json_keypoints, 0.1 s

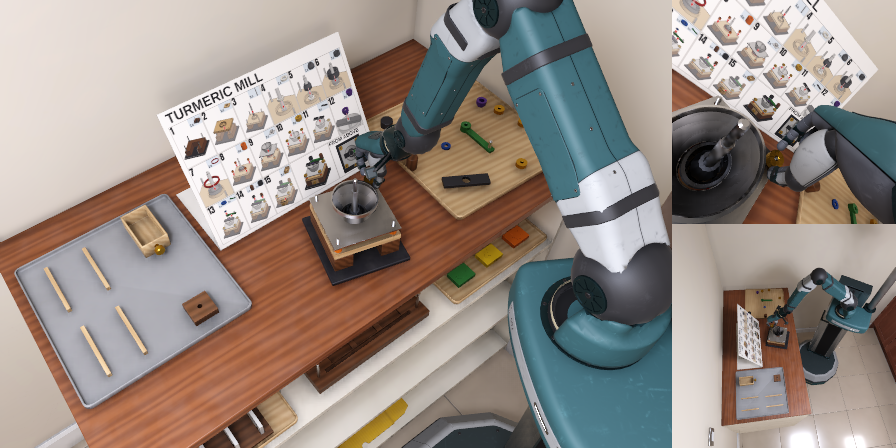R 281 -476 109, 0 0 -100, 40 -92 0, 15, tips 13 26 124, 18 68 125, 6 44 69. Base. Camera 430 361 1029, -6 -62 -78, -99 11 -1
{"arm": {"points": [280.7, -475.8, 229.5, 273.6, -459.6, 109.5, 287.4, -491.6, 109.4], "thumb": [12.9, 26.2, 123.8], "index": [17.9, 67.9, 125.3], "middle": [6.4, 44.1, 68.7]}, "base": [0.0, 0.0, 0.000]}

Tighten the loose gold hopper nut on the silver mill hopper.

{"arm": {"points": [280.9, -475.8, 229.6, 275.3, -463.8, 109.6, 285.6, -487.9, 109.6], "thumb": [-0.9, 33.1, 123.8], "index": [30.8, 60.8, 125.3], "middle": [6.4, 43.8, 68.1]}}
